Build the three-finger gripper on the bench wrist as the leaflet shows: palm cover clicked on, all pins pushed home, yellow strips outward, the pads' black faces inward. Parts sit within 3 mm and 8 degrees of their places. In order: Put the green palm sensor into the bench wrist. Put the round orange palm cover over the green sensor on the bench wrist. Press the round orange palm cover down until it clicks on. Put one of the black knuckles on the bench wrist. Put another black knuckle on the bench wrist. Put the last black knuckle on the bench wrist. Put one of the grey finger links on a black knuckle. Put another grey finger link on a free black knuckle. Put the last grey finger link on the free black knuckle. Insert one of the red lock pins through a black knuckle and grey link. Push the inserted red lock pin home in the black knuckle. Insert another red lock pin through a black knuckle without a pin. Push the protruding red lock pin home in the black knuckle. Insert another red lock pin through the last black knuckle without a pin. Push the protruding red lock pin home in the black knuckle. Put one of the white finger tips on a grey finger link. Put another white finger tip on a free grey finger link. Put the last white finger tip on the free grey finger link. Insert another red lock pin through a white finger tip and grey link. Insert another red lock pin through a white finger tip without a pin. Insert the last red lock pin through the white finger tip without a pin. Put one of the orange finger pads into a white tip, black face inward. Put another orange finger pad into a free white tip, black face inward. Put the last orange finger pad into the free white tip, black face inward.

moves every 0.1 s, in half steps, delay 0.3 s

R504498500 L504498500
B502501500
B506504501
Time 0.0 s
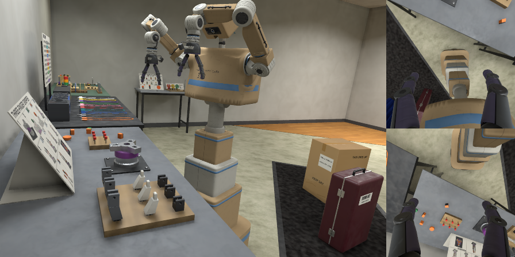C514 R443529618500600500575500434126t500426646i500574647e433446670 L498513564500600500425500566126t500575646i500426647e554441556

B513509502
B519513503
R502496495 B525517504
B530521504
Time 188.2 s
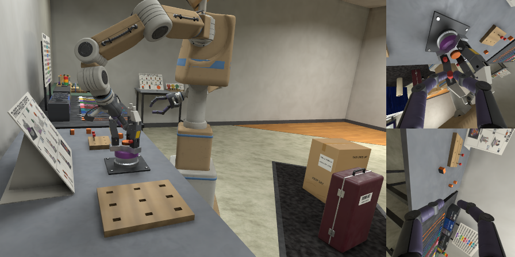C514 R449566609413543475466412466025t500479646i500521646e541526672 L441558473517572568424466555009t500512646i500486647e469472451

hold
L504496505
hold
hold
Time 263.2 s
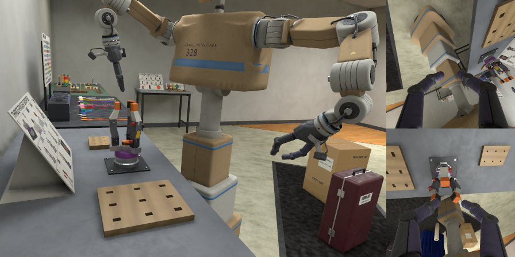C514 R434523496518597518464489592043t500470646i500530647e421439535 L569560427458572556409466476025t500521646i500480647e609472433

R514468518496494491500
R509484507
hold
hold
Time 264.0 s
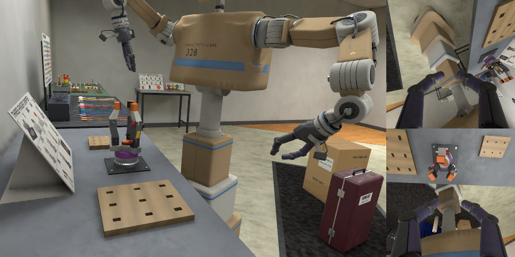C514 R441508504524596514458498591043t500470646i500530647e417427550 L569560427458572556409466476025t500521646i500480647e609472432

hold
hold
hold
hold
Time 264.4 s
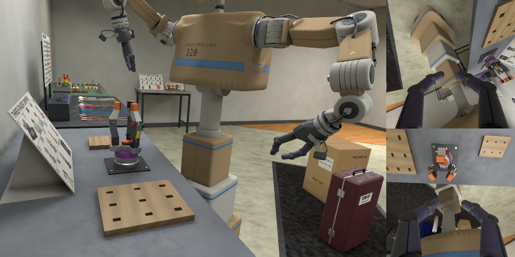C514 R440508504524596514458498591043t500470646i500530647e417427550 L569559427458572556409466476025t500521646i500480647e609472432

hold
hold
hold
hold
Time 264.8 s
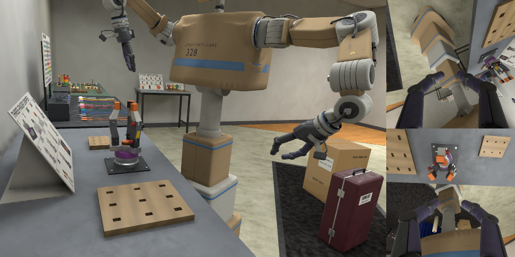C514 R440508505524596514458498591043t500470646i500530647e417427550 L569559427458572556409466476025t500521646i500480647e609472432

done
